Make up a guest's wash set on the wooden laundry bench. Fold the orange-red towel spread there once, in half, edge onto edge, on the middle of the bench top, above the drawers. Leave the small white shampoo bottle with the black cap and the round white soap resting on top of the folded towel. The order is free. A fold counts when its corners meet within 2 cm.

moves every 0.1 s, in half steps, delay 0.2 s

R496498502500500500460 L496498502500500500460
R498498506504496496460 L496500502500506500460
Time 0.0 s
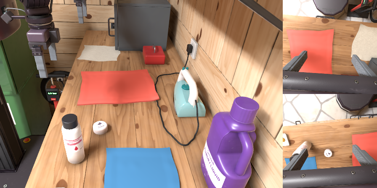C534 R428587406500600500492500600110e358500383 L433577510500600500492500600110e393503573

R503498514510488488460 L494500502500516500460e490484494
R509500526519476475460 L490504504500530500500e480472495
R514500539526462461460e436566453 L484508507500546500500e482478499
R518502553528454451466e428566461 L482516507500558500460e492494504
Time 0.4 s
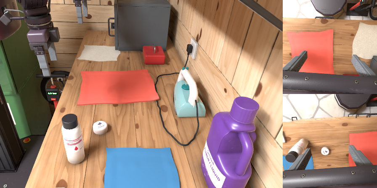C534 R429587408506600506485495599085e355502381 L433577510500600500500500600108e392502573

R523506567524448445500e433560473 L482526509500564500460e498502508
R525514577516442443500e459558478 L482538511498564500474e502506508
R527522583504438446500e491548480 L484550511498564500500e504508506
R523534579488438456500 L486558509500564500500
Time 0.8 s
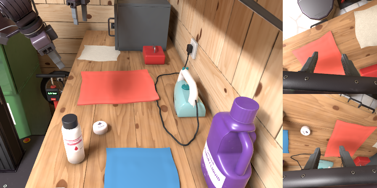C534 R434589420535588533447490584044e340516372 L429582511500600500544500590050e390499574

R517546567473442473500 L486564507500558500500
R512548556467448483500e595612478 L488562504500550500500
R507538532472464493500 L492546502500536500500
R498526512478478501500e582670509 L494532502500522498500
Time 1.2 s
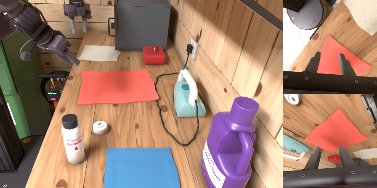C534 R439597436540582541415516550044e346527368 L427595513500600500579500561046e391501576

R492522506480484505500 L492526502498516498500
R490522512480482507500e569576527 L492526504500516500500
R495522514480480507500e561518522 L496526504500518500500
R498522510480482507500e551484514 L496526504500518500500
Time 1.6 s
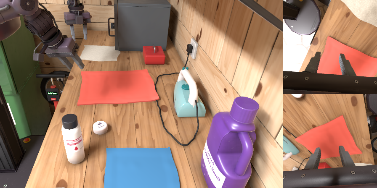C534 R439604440533588534407523530044e363558368 L426603513500600500589500545046e394504575

R498522506480484507500e547470512 L496526502500516500500
R496522504482484509500e540464510 L496526500498512500500
R494522502484484511500e545462516 L496526502500512500500
R494522500482484511500e545462518 L496526502500512498500
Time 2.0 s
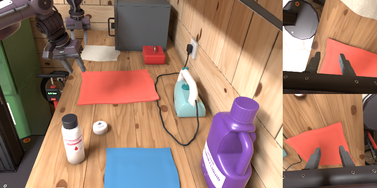C534 R439609442524594525403521513044e374557371 L426609513500600500594500533046e395506574

R494522500482484511500e545462520 L496526502500512498500
R494520502482484511500e545466524 L498526502500512500500
R494536502481482513500e551470532 L498538502500512500500e510508492
R494564500477478519500e566474545 L498560502498512500500e519532487
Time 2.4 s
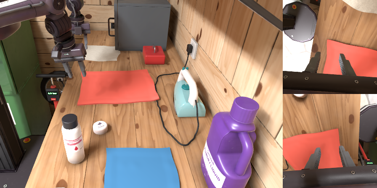C534 R439614442513598515401513499044e382549375 L425616513500600500597500524046e397509573

R494568498479480517500e560480548 L498564502500508500500
R496552500488488508500e535486531 L500548502
R496532500496496502500e515490513 L496526502
Re506498506
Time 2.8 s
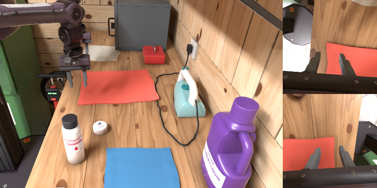C534 R438627442500600501401500483044e394543383 L426628513500600500598500517046e401514570

hold
hold
L498502502
hold
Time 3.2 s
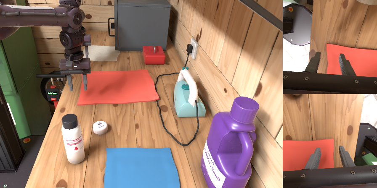C534 R438630441500600500402500483044e396542385 L425630513500600500598500518046e402516569

hold
R496498504
L496498504
hold
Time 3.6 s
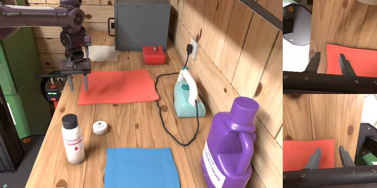C534 R438630442500600500402500483044e396542385 L425630513500600500598500518046e402516569

hold
R498498502
R498500502 L498502500
R498516502 L498516502
R498534500 L498534504
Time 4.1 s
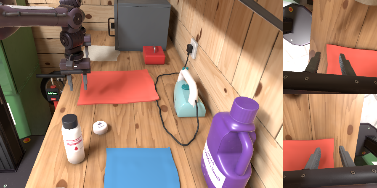C534 R438630442500600500402500483044e396542385 L425630513500600500598500518046e402516570

R498550500498500500500 L498550504
R500558500 L498558502498502500500
R498550502 L498548502
R496534500 L498534502
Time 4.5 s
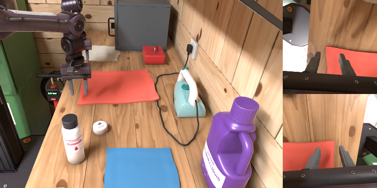C534 R438637442500600500402500483044e397545386 L425637514500600500598500518046e405521568

R496518502
R498506502 L496498502
R498502502
R498502502 L498500502
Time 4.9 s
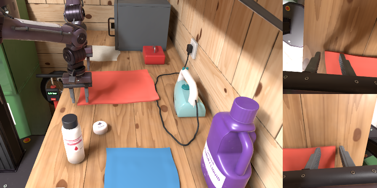C534 R438646442500600500402500483044e398548387 L426645514500600500599500517046e407526567

R498504502 L498504502
R498504500 L498506502
hold
hold
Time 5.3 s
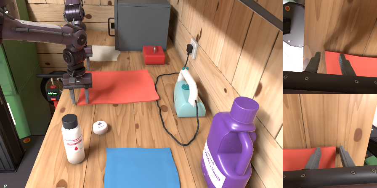C534 R438647442500600500402500483044e398549387 L425645514500600500599500517046e407526567

hold
hold
R498500502 L498500502
R498502502 L498504500
R498502502 L498506500
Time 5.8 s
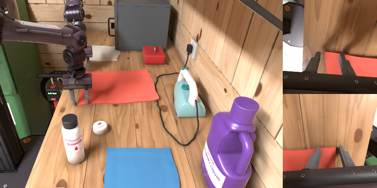C534 R438647442500600500402500483044e398549387 L425646514500600500599500517046e407527567

R498502502 L498504502
hold
hold
hold
